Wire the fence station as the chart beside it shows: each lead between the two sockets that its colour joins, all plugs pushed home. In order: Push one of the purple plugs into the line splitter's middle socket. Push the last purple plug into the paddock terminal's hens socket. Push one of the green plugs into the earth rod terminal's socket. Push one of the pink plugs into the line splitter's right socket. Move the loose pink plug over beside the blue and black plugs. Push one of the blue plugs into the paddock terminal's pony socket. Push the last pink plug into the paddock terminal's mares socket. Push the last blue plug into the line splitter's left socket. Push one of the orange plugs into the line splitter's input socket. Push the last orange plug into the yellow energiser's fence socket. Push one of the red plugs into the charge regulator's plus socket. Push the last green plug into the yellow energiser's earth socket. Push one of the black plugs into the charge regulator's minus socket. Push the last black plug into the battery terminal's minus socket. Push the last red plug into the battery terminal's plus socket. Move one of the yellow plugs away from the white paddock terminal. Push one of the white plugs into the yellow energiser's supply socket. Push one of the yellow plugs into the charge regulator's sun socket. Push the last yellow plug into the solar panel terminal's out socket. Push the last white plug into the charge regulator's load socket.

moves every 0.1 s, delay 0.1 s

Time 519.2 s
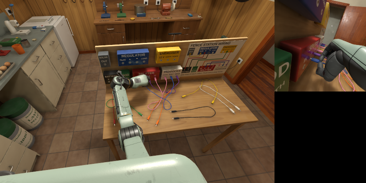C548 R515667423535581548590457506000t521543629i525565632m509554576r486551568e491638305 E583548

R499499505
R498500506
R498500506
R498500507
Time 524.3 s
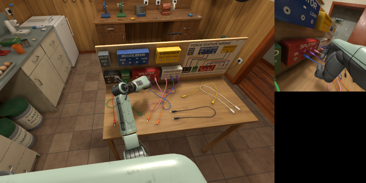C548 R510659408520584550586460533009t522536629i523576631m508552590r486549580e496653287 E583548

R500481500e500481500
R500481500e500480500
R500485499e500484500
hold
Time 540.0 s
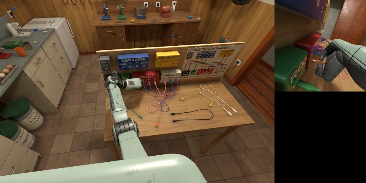C548 R502675422527586544595470500000t523541629i525567631m508554578r486550570e486631309 E583548

R501499501
hold
R500499501
R500499501
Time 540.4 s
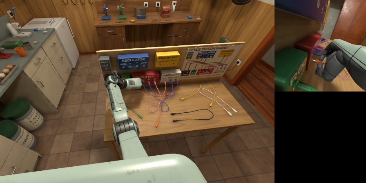C548 R503675422527586544595470500000t523541629i525567631m508554578r486550570e486631309 E583548

R500500501
R500500501
R500500501
R500500501
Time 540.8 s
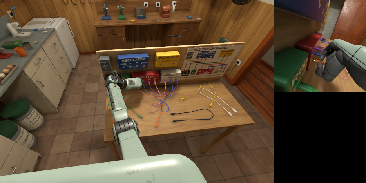C548 R502675423527586544595470500000t523541629i525567631m508554578r486550570e486630310 E583548

hold
hold
hold
Rt500505498i501495498
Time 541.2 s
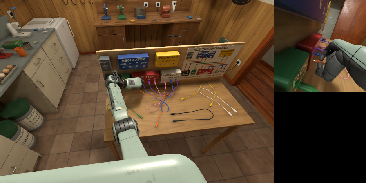C548 R502675423527586544595470500000t523541629i525567631m508554578r486550570e486630310 E583548

Rm500500499r500501499
R500500500t500506497i501494497m500500498r500501498
R500500501
R500500502
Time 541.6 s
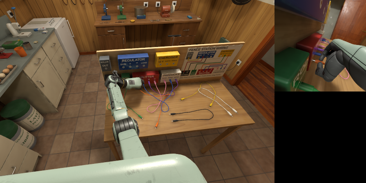C548 R502675423527586544595470500000t523541628i525567631m508554577r486551568e486630310 E583548

R500500502
R500500502
R499500502t501507497i501493496
R499500503t502509497i502492496
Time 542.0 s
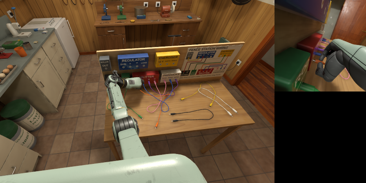C548 R502675424527586544595470500000t522541628i525567631m508553576r486551568e486629311 E583548

Rt502510496i502491495m500501499
Rt502511495i502490494
Rt503512495i502488494
Rt503512494i502488493
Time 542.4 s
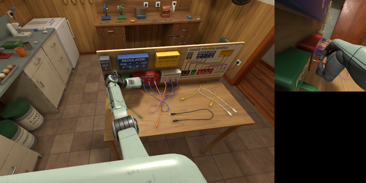C548 R502675425527586544595470500000t522542628i525567631m508554576r486551568e485628312 E583548

hold
Rt502509496i501491495
Rt501503499i501497499
Rt500499500i501500500
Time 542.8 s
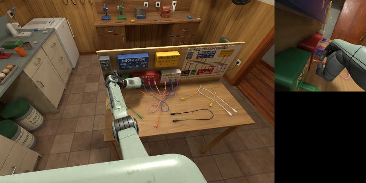C548 R502675425527586544595470500000t521542628i524567631m508554576r486551568e485628312 E583548

Ri500501500
Rt500499500i500501500
Rt500499500i500502500
Rt500496500i500504500
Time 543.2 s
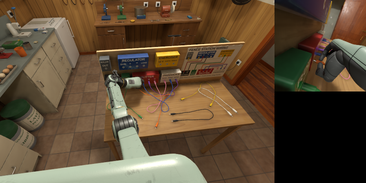C548 R502675425527586544595470500001t521541629i525568632m508554576r486551568e485628312 E583548

R501500500t501492500i499509499m500499504r500499503
Rt501495500i499507499m500498508r500498507
Rt501499500m500498509r500497508
Rt500502500i499500500m500499508r500499507
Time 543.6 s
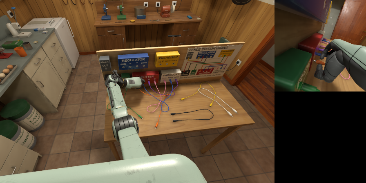C548 R502675425527586544595470500011t522535628i524576631m508553582r487550573e485628312 E583548

Rt500502500m500500506r500499505
R500500499r500500503
R500501497500499500500
R500501495500498500500r500500501
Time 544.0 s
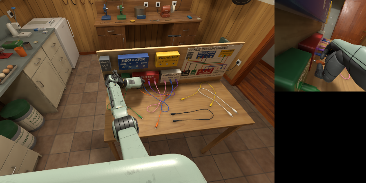C548 R502675425527586544595470500008t522537628i523576631m508552589r487548579e486628312 E583548

R500501493501497500500m500500501
R501501493501497500500
R501501493501497500500
R501501494501497500500
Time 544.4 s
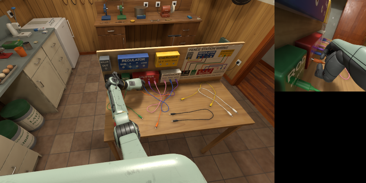C548 R502675422525585546595470504008t522537628i523576631m508552590r487548580e487634307 E583548

R501502496
hold
hold
R501501499t500501500i500498500
R503501498t500504500i501495500
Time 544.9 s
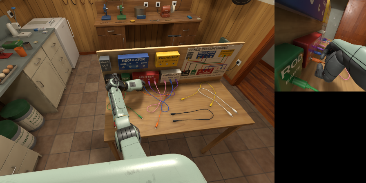C548 R502676421524585547595470506008t522537628i523576631m508552590r487548580e488637304 E583548

Ri501495500
R501500500i501495500
R500500500t500502500i500495500
Rt500502500i500495500
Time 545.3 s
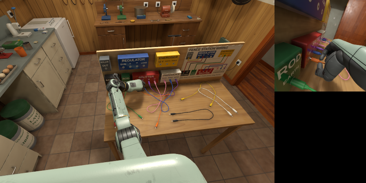C548 R503676420524585547595470506002t522541629i524571631m508552590r487548580e488638304 E583548

Rt500503500i501495500
Rt500504500i501495500
Rt500499500i500499499
Rt500504498i500496497m500500499r500500499
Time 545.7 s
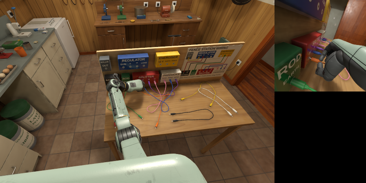C548 R503676420524585547595470506000t522543629i525565632m508552590r487548580e488638304 E583548

Rt501507497i501493496m500500496r500500496
Rt501511495i502490495
R499498500m500500496r500500496
R498498501t501508496i501492496m500500496r500500497
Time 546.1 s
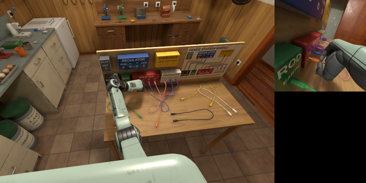C548 R503676420524585547595470506000t522543629i525564631m508552586r487548576e488638304 E583548

R498497502t501505498i501495498m500500496r500500497
R498497503t501506497i501494497m500500496r500501497
R498498504t501507496i501493496m500500496r500501497
R498500504t502509496i502492496m500500496r500501497
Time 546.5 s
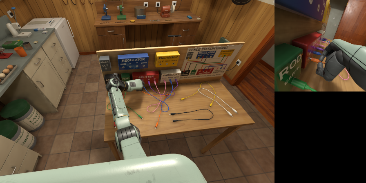C548 R503676421524585547595470506000t522543629i525564631m508552581r487549572e488637304 E583548

R499500503t502510495i502491495m500500497r500501497
R499499503t502511495i502490494m500501497
Ri502489494r500501498
Rm500501499r500502499
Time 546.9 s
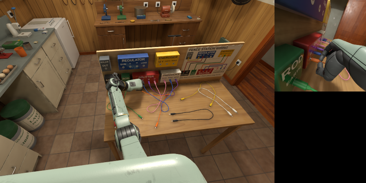C548 R503676422524585547595470506000t521544629i525564631m508553577r486550569e488636305 E583548

hold
R497499503500499500500
R497500505
R497500506
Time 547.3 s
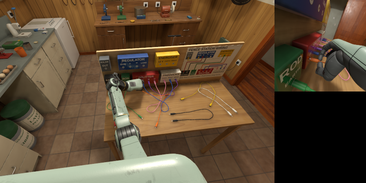C548 R503676421524585547595470505000t523544629i529565632m508554576r486552568e488637306 E583548

hold
R496500507
R496500509
R496500509
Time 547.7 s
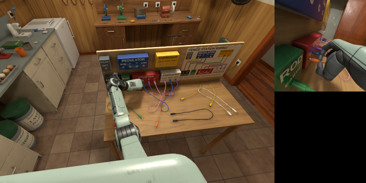C548 R503676422524585547595470505000t522544629i529565632m508554576r486552568e487636306 E583548

R496500510
hold
R496500507
hold
